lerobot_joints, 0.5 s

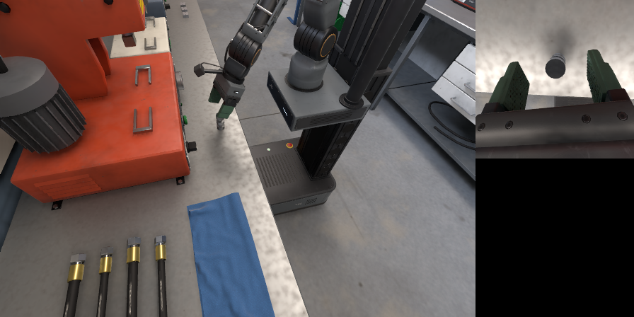R joints -26 9 130 -27 16 -139, 445 164 95, 45 8 -89, 17 -99 0, 71. Torso joints 504. Camera 525 729 578, -15 -58 -80, -97 24 1
{"j1.pos": -26.4, "j2.pos": 9.1, "j3.pos": 129.7, "j4.pos": -27.3, "j5.pos": 16.3, "j6.pos": -138.8, "grip.pos": 75, "t1.pos": 503.7}

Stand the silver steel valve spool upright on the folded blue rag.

{"j1.pos": -25.8, "j2.pos": 9.0, "j3.pos": 130.1, "j4.pos": -26.8, "j5.pos": 15.9, "j6.pos": -139.9, "grip.pos": 75, "t1.pos": 503.7}
